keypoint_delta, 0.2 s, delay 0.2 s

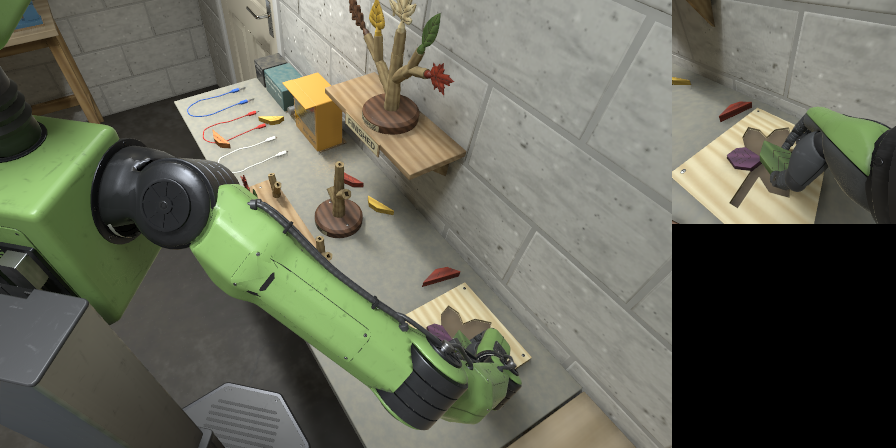R 291 902 399, -25 92 31, 76 -1 65, 21, tips 15 21 124, 15 70 125, 6 45 63, -10 43 56. Base. Camera 986, 0 77 64, 100 0 0

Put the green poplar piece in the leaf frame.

R500503491510500511488500491t501512498i502490498m500500500r500500500 B500500500
